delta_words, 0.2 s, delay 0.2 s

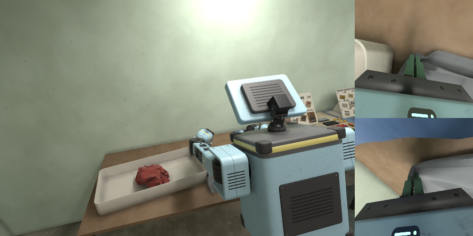R 447 858 1289, -46 84 30, 17 41 -90, 4. L 120 856 1225, -28 91 29, 95 22 22, 3. Base. Camera 906, -4 40 92, 100 9 0

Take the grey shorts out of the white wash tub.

R left 1 down 8 away 10 tipaway 0 open 2 L left 2 down 8 away 11 tipaway 0 close 3
